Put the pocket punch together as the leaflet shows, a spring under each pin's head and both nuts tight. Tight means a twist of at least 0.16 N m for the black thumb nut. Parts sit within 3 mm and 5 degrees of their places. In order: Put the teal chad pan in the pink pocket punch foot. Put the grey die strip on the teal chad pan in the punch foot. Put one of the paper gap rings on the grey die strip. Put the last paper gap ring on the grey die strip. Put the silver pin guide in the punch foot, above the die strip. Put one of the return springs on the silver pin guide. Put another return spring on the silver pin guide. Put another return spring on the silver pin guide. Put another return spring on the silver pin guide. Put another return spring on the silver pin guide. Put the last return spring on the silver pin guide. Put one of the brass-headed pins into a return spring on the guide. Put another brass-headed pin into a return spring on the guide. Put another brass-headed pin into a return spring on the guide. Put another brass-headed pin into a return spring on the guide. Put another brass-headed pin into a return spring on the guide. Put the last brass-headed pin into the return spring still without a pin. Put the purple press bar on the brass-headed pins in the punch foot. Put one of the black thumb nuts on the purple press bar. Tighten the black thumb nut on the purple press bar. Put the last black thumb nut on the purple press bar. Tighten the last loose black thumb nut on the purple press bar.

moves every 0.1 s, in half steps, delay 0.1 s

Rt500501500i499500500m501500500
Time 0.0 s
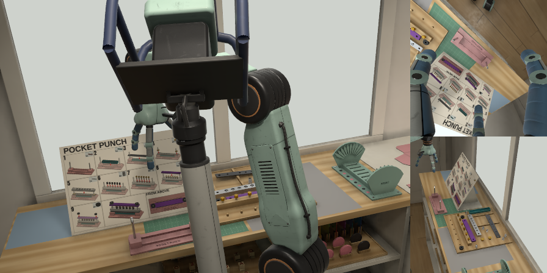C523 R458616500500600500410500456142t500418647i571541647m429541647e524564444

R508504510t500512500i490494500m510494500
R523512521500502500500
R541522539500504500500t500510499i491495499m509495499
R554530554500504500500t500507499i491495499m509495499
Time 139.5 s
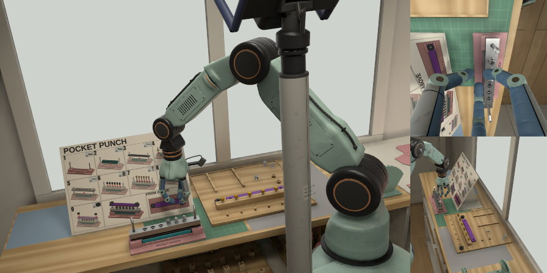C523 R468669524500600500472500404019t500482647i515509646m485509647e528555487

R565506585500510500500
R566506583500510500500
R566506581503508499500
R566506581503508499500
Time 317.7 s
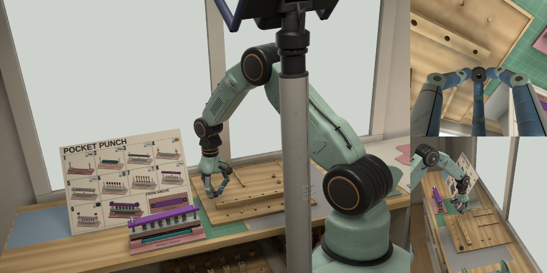C523 R494683554500600501403500476022t500479647i519511646m488507646e536562506

R469474464498430499500t500507498i492494497m507497497
R474474459498432499500t500507497i492494496
R480474455499432502500m507496497
R482474454499430502500i491494496
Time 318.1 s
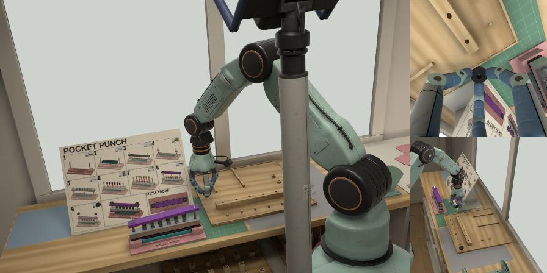C523 R487677546500600500428500430021t500480646i519511647m488508646e535559500

R485474453500430500500
R486474449500430500500
R489474448498430499500
R490474451498432499500
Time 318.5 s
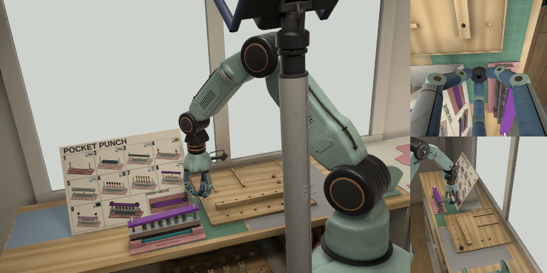C523 R484671535499600500475500403021t500480646i519511647m488507646e535553493

R489476452500432500500
R487478452500432500500
R487480452500430500500
R487482452500432500500
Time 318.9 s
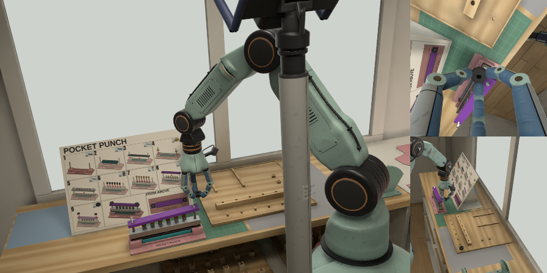C523 R481666524500600500527500404021t500480646i519511647m488507646e537549487

R489494459498440499500
R491504468498450499500
R496506483500470500500
R500502496
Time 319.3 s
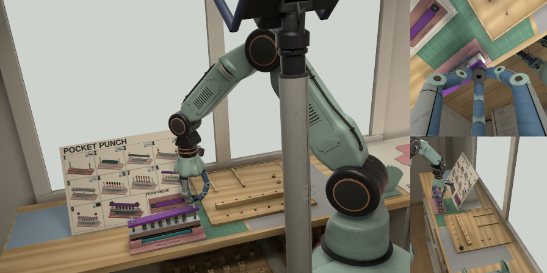C523 R479665516500600500564500423021t500480646i519511647m488507646e537547482

Rt500505498i494495497m504498498
hold
hold
R500502500i493496497m505497497
R497506501
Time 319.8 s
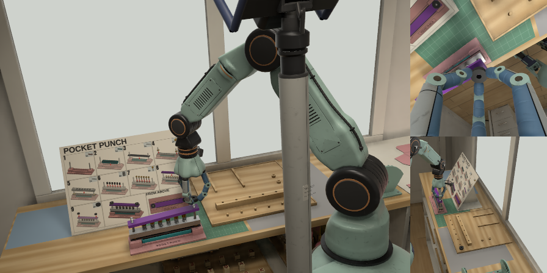C523 R479666516500600500565500424022t500480646i519511647m488508646e537547482

R497510501
R497514501
R500514500
R500510500
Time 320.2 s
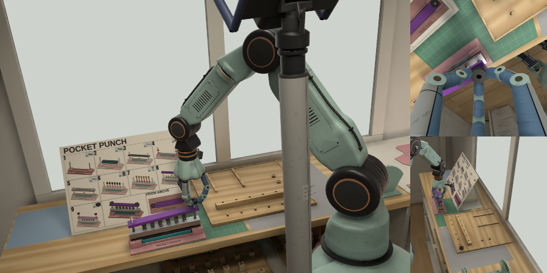C523 R478668516500600500565500424022t500480646i519511647m488507646e535548483

R500506500
R500506500
R500506500
hold
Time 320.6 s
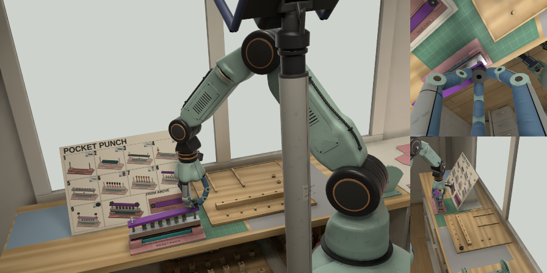C523 R478669516500600500565500424022t500480646i519511646m488507646e535549483

R500502500
hold
hold
R500502500
R500506500
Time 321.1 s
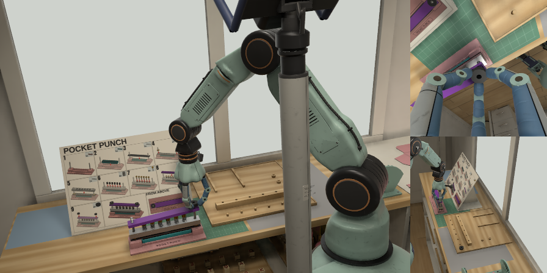C523 R478670516500600500565500424022t500480646i519511646m488507646e534549483

R500506500
R500506500
R500506500
hold
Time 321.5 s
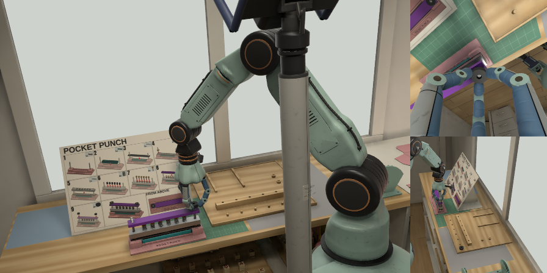C523 R478671516500600500565500424022t500480646i518511646m487508646e534549484

hold
R499500502500524500500t500506498i493495497m507496497
R499500502500566500500i492495497
R500500500500596500500
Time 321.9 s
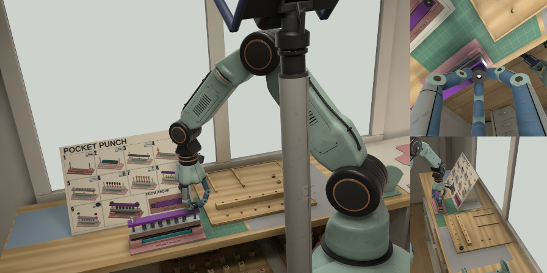C523 R478671516500600500559500419022t500480646i518511646m487508646e534550484

R502500501498604499500i491495496m508495496
R502502501498606499500t500508497i490494496m509495495
R503502499498606499500t500509496i490494495m510494494
R503502497498606499500m511494494
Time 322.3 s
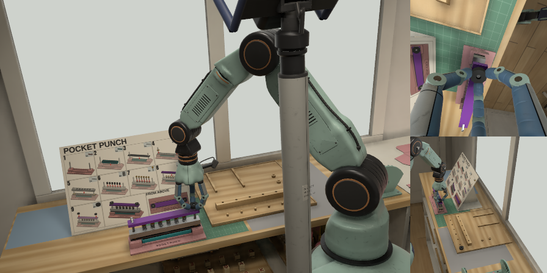C523 R478671516500600500487500401021t500479647i518511646m487507646e534550484

R501502498499604497500
R502502496499606497500t500510496i491495496
R502502496500608500500
R502502496500608500500
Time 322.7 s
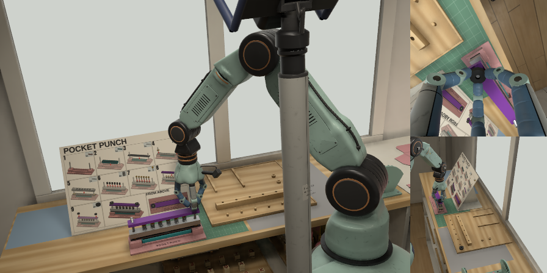C523 R478671517500600500420500440021t500479647i517510646m487506646e533550484

R499500497498604499500
R499500497498604499500
R497502497500606500500
R497502497499606502500i493495497
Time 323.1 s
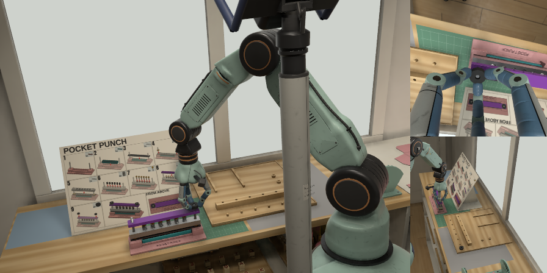C523 R479671518500600499401500517021t500478647i516510646m486506646e533550485

R496502498499608502500
R496502498500608500500
R494502500500606500500
R494500500499604502500
